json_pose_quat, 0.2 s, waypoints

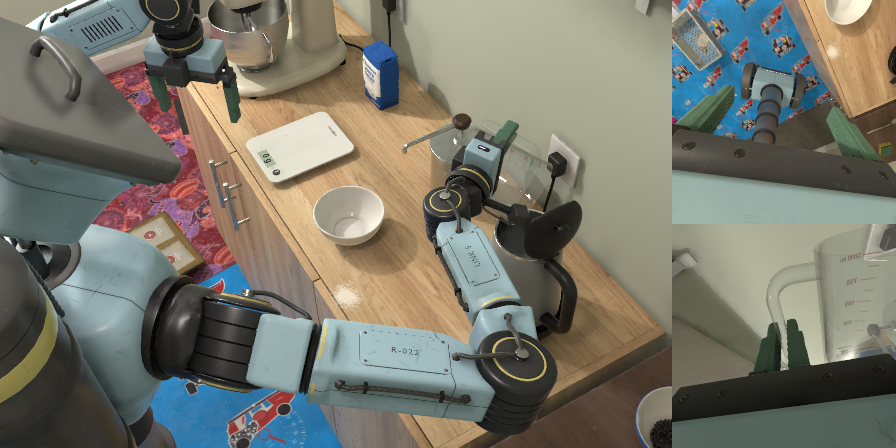R 557 -479 1206, 96 -28 1, 3 7 -100, 9. L 422 -8 1283, 0 0 -100, 0 -100 0, 110. Camera -395 -546 2056, 62 25 -75, 30 -95 -7
{"right": {"position": [0.557, -0.479, 1.206], "rotation": [0.447, -0.399, 0.578, -0.554], "gripper": 0.009}, "left": {"position": [0.422, -0.008, 1.283], "rotation": [0.000, -1.000, 0.000, 0.000], "gripper": 0.110}}

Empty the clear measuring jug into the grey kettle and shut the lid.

{"right": {"position": [0.568, -0.448, 1.202], "rotation": [0.402, -0.444, 0.555, -0.577], "gripper": 0.000}, "left": {"position": [0.422, -0.007, 1.284]}}
